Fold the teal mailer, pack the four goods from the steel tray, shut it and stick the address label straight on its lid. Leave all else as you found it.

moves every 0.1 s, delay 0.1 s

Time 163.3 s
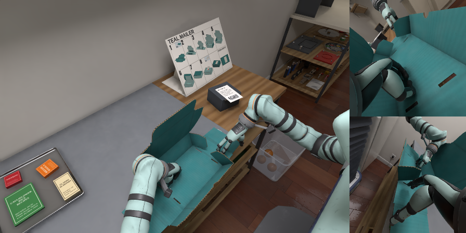C543 R554671386500600500410500457080t513490603i518587605m503590605e635660380 L497681356500600499438500421002t515472589i515450589m506463560e477647269

hold
Lm500500499
R498497494500502500500
R494494485500507500500
R492493481500511499500
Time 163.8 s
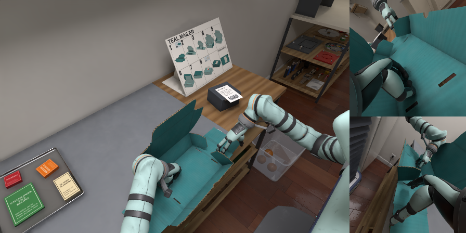C543 R553671385500600500409500459080t513490603i518587605m503590605e635661380 L497681356500600499438500421002t515472588i515450589m506463559e477647269

R493495484500513499500
R494497487500513498500e495505497
R495498488500513498500i500503499
R496498488500514498500
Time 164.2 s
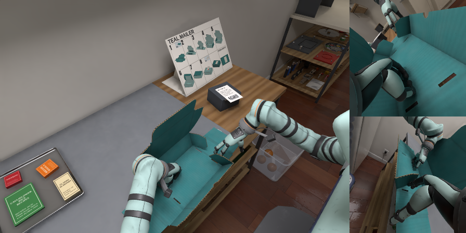C543 R551669379502600500403502476080t513490603i518587605m503590605e634662379 L497681356500600500438500421002t515472588i515450589m506463559e477647269

R496498487500514498500i500504499
R497498487501513498500
R498497488500513498500
R498497488500514499500e493502500
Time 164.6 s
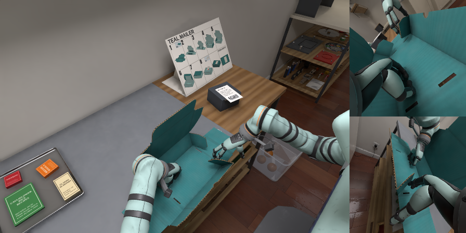C543 R549669373505600500400505499080t513490603i518589604m503590605e632662380 L497681356500600500438500421002t515472588i515450589m506463559e477647269

R497498488500514499500
R497498488499513498500
R498498488499513498500
R498498491500510499500
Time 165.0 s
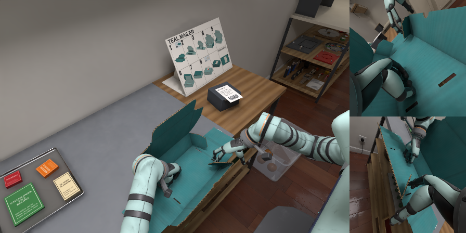C543 R548668368508600498402508520080t513490603i518589604m503590605e628662381 L497681356500600500438500421002t515472588i515450589m506463559e477648269

hold
R499498499500501500500
R500499499
R500499499i500501500
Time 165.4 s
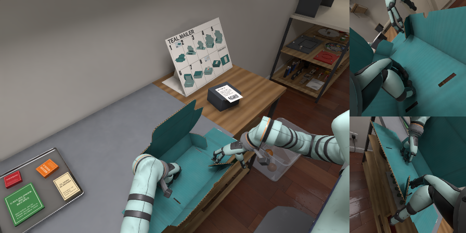C543 R548668366508600498404508527080t513490603i518589604m503590605e627661381 L497681356500600500438500421002t515472588i515450589m506463559e477648269

hold
R499499499500501500500t500504501i500495501m500494500
R498499498500504500500
R496499496500507500500t500505501i500492501m500494501e493503497
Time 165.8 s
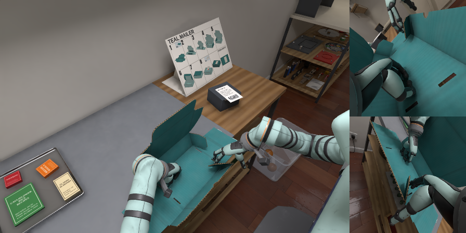C543 R548668366508600498404508528080t513491604i517587605m503587605e626661381 L497681356500600500438500421002t515472588i515450589m506463559e477648269

R495498496500508501500t500507500i500493500m500494500
R495498496501507501500m500494500
R494499496501507501500t500505500i501495500m500495500
R494498496500507501500t500505500i501494500m500495500
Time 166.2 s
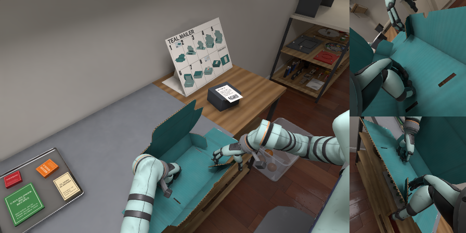C543 R546668365506600497408507539067t513499604i517579605m503579605e622662380 L497681356500600500438500421002t515472588i515450589m506463559e477647269

R494498497500507501500t500506500i500494500m500495500
R493499497501508501500t500506500i500494500m500495500
R493498497501508501500t500505500i500499500m500495500
R493498496500507501500t500505500m500495500
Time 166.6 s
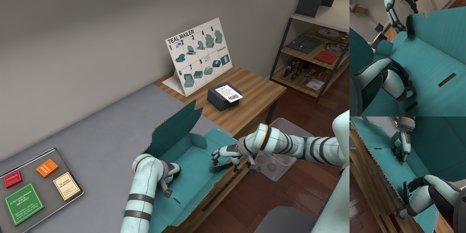C543 R543668364504600497413505550055t513505604i517572605m503573605e617663380 L497681356500600500438500421002t515472588i515450589m506463559e477647269

R492498497500507501500t500505500m500495500
R491498498501507500500t500505500m500495500
R491498498501507500500t500505500m500495500
R492498498501506501500m500495500
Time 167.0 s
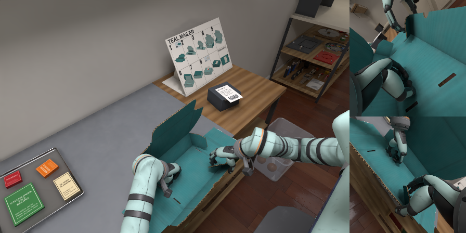C543 R540668363503600498419504559047t513510604i518574605m503567605e612663378 L497681356500600500438500421002t515472588i515450589m506463559e477647269

Rt500504500m500495500
Rt499500500m500495500
Rt500499500m500495500 Lm499500501
Rt500498500m500495500
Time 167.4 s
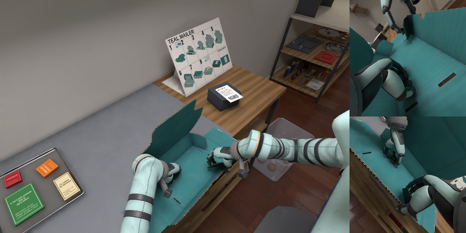C543 R538667363502600498422503562042t513513604i518574605m503562605e610664378 L497681356500600500438500421002t515472588i515450589m506463559e477647269

Rt500503500i500497501m501500500
Rt501509499i500493500m500499499
Rt501515498i500490500m500498499
Rt501514498i500491500
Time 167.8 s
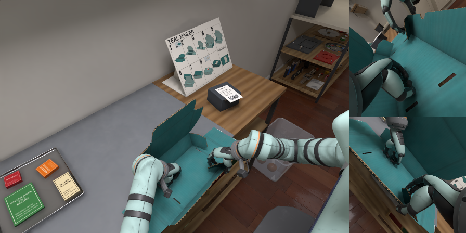C543 R538667363502600498421503562036t513516604i518569605m504560605e610664378 L497681356500600500438500421002t515472588i515450589m505463560e477647269

Rt500508499i500494500m500496500
Rt500501500
Rt500501500i500497499m500496500
Rt500502500m500496500
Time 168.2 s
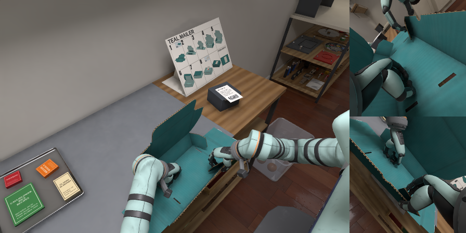C543 R538667363502600498421503562022t513524603i518563605m503556605e610664378 L497681356500600500438500421002t515472588i515450589m505463560e477647269

Rt500504500i500497500
Rt500504499i500498500
Rt500506499i500497500m500497500
Rm500496500
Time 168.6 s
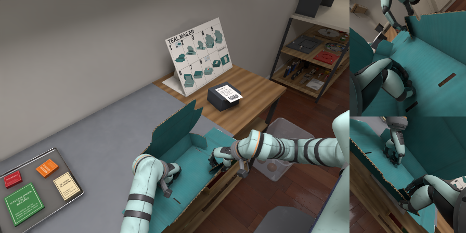C543 R538667362502600498421503562018t513526603i518560605m503553605e610664378 L497681356500600500438500421002t515472588i515450589m505463560e477647269

Ri500497499m500496499
Rt500505499i500497499m500496498
Rm500496499
Rt501505499i500498500
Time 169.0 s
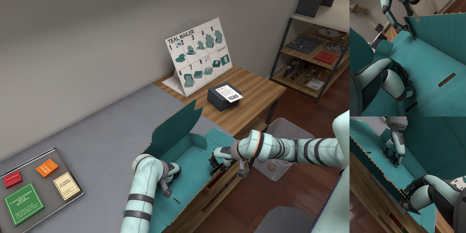C543 R538667362502600498421503562012t513529603i518556604m503550604e610664378 L497681356500600500438500421002t515472588i515450589m505463560e477647269

Rt501505499
Rt501506499i500498500m500497499
Ri500497500m500496499
Rt500506499
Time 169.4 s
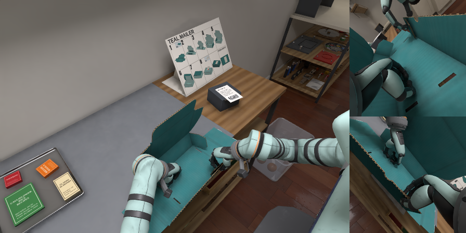C543 R538667363502600498421503562008t513531603i518554604m503549605e610664378 L497681356500600500438500421002t515472588i515450589m505463560e477647269

Rt500507498i500497499m501495498
Rt501512496i500495498m501493497
R499500500499501499500t502516493i500492497m501491496
R498501500t502517493m500491496
R498501501499500499500t502519491i499492497m500490495
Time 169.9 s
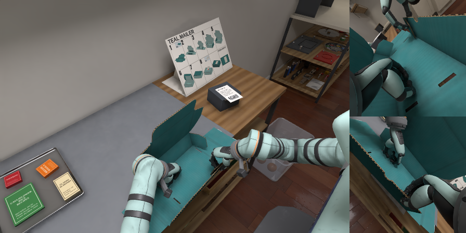C543 R538667363503600497422504562005t513532603i518551603m504549605e610663378 L497681356500600500438500421002t515472588i515450589m505463560e477647269

R498501501499500498500t503521490i499490497m500489495
R497500501499500498500t503523488i499489496m501488494
Rt503524488i500488496m501487494
R498501500499500499500i500487495e499497504
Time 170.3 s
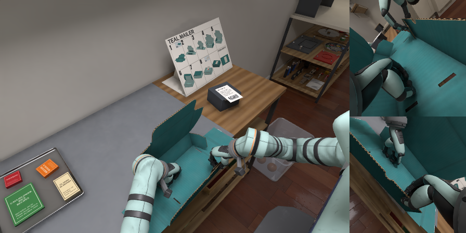C543 R537667363505600496422506562004t513533603i517551603m505549605e609663378 L497681356500600500438500421002t515472588i515450589m505463560e477647269

R498501500m500486493e499493508
R498501500498500498500e500492509
hold
Ri499490496
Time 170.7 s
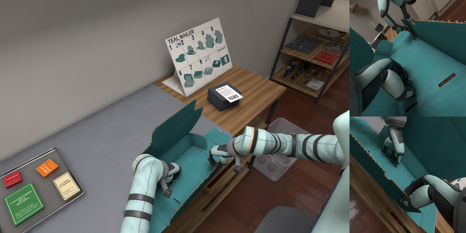C543 R537667364506600495422508562004t514532603i518549603m508548605e608660382 L497681356500600499438500421002t515472588i515450589m505463560e477647269

R499501498
hold
hold
Rm497485492
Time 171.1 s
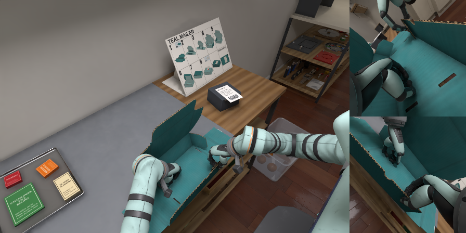C543 R537667364507600495422508562004t514532603i517549603m508548605e608660382 L497681356500600499438500421002t515472588i515450589m505463560e477647269

R499501499e500498503
R498501501499500498500
R498500504498500497500t504524488i501489496m503489495e498492508
R497500505497500497500 Li499499502m500500499
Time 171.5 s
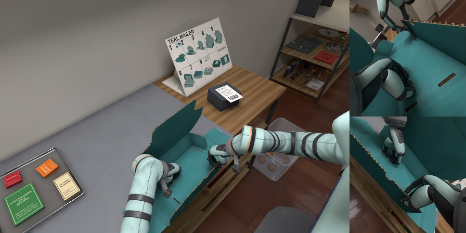C543 R536667364509599493422511562003t513532603i517550604m500547605e607657384 L497681356500600500438500421002t515471588i515449589m505463560e477648269

R496500505498500497500e497492507
R496501505498500497500
R496501505498500497500e497493506
R496501505498500497500m503488493
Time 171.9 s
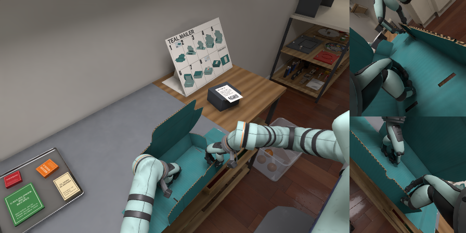C543 R534668366513599489423517561003t514533603i519551604m501547605e606654387 L497681356500600500438500421002t515471588i515449589m505463559e477648269

R496502505498500497500
R496502505497501497500
R495503504497501497500
R495504504498500497500
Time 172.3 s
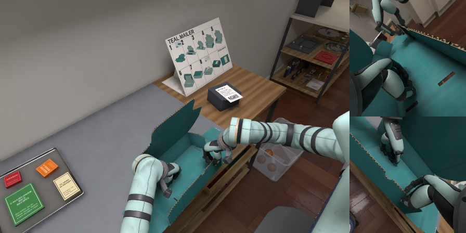C543 R533668368518597485424523560003t513531603i518549604m501546604e604652388 L497681356500600500438500421002t514471588i515450589m505463559e477647269

R500499499500500500500
R502499498
hold
hold
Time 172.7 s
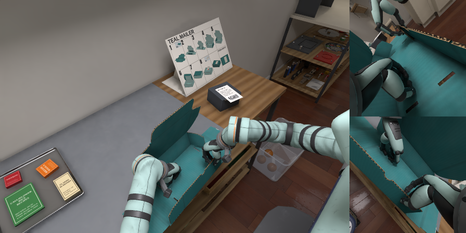C543 R533668368517597485424523560003t513532603i518549604m501546604e604652388 L497682356500600499438499421002t514472588i516450588m505464559e477647269

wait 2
R503500496505500505500 L501505498
R506500493509500509500t502525488m503488494 L501504498
R506499493509500510500 L501502498
R505499495508500509500 L500501499
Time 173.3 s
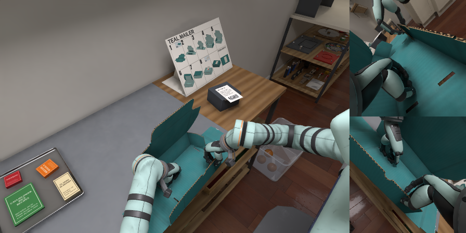C543 R534667367509599493422511562003t513532603i518549604m500546605e608656386 L497681356500600499438499421002t514472588i516450589m505464559e477647269

R501499499505499505500m504487492 L499501500500499500500
R496500504 L497501502500498500500
R493500507500498501500 L495501505500498500500i499498502
R493500509 L494502506500498500500t500501501m500500501
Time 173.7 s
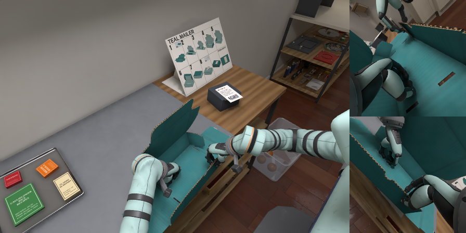C543 R534667367502600499421502561003t513532603i519549604m502547605e610657385 L496681357500600499440499420003t515472589i515450589m505464559e477647270

R493500510500498500500 L493501507500497500500
R492500511500497500500 L492501508500497501500
R491500512500497500500 L492501508500497501500t500501501m500500501
R490500512500497500500 L491501508500497500500
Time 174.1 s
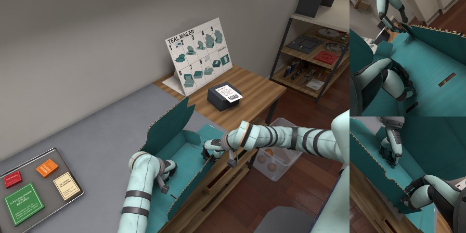C543 R530667372502600499418503558003t514532603i519550604m503547605e610655387 L493681360500600499443500418003t515472589i515450590m505464560e477646272

R490499512501497500500 L491501508500497500500m500500501
R491499511501497501500 L492502507500497500500
R492499510500497501500 L493502506500497501500
R493499510500498500500i498488495 L494502506499497501500
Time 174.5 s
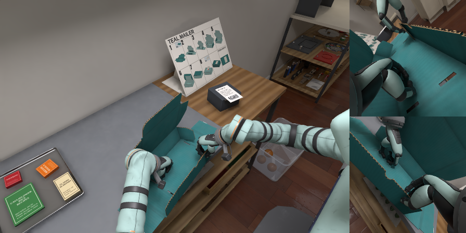C543 R526667377502600499416502554003t514532603i519550604m503547605e609653388 L489681363500600500446500416003t515472589i515450590m505464560e477645274

R494499509500498500500 L494502505m500500501
R494499507 L495502504500498500500
L497502502t500501501
hold
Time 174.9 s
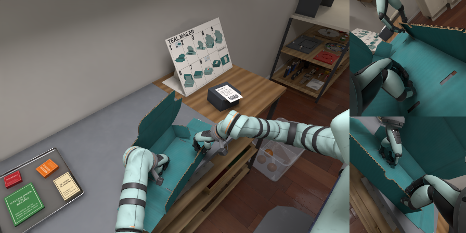C543 R523667381502600499414503551003t513532603i517549604m503547605e608652389 L487681366500600499449499414003t515472589i515449590m505464561e478644276

R500499500
R500499500
hold
R502502499
R503504498
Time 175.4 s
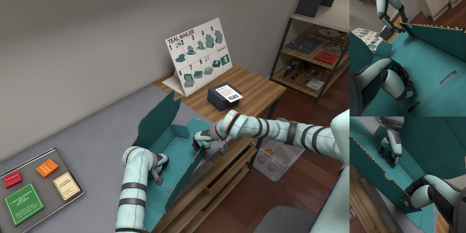C543 R523667381502600499414502551003t513532603i517549604m503547605e608652389 L487681366500600499449500414003t515472589i515449590m505464561e478644276

R502505498500500500500
hold
hold
R501504499
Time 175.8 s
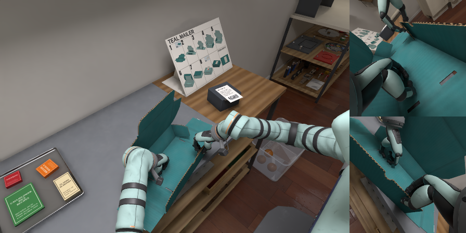C543 R524667380502600499414502551003t513532603i517549604m503547604e609653389 L487681366500600499449500414003t515472589i515449590m505464561e478644276

R501503499
hold
hold
R500503500i500490496 L500492499t500503504i499496505
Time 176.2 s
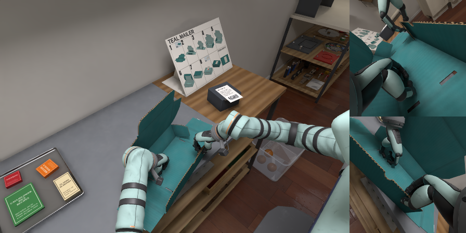C543 R524667380502600499414502551003t513532603i517549604m503547604e609653389 L487681366500600499449500414003t515472589i515449590m505464561e478644276

L500483498t500514513i497484514
L500480495500499500500t501528515i497469514m500499501
L499482489500497500500t499533509i499468507
Rt501524489 L498484479501496500500t499523502m500500501
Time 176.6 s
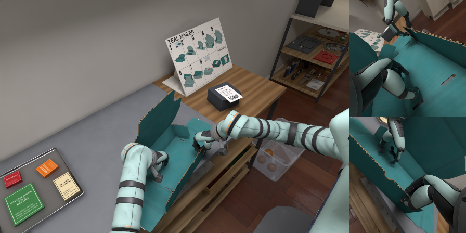C543 R524667380502600499414502551003t513532603i517549604m503547604e609652389 L486674363500600499451499413044t515498605i512419606m505463562e475642274

L496487469501496500500t498512498
L491491466500496500500t498505498
L487494466500497500500t499503499i500499500
L484496469i500499500
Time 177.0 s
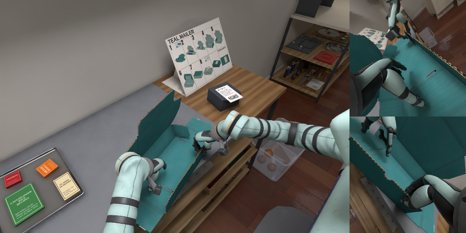C543 R524667380502600499414502551003t513532603i517549604m503547604e609652389 L483670349499600501457501410059t513510603i513411604m505464563e470641259

L481498473499501500500
L479499475499502500500e497499479
L479499476499502499500
L479500478499502499500
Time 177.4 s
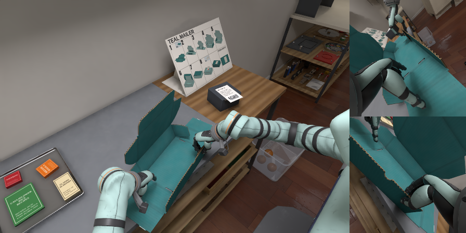C543 R524667380502600499414502551003t513532603i517549604m503547604e609653389 L474670338500600501455500411061t513510603i513411604m505464563e468640248

L478500480500502500500
L476499482500502500500
L476498483499502500500
L477498486
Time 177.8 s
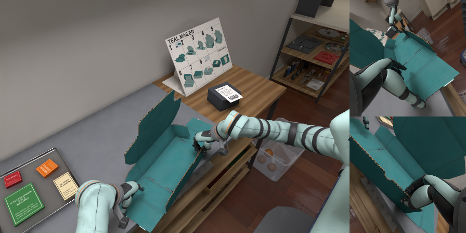C543 R524667380502600499414502551003t513532603i517549604m503547604e609653389 L464670329500600500452501412061t513510603i513411604m505464563e467637242

L479498489500501501500
L488498493
hold
L500499500
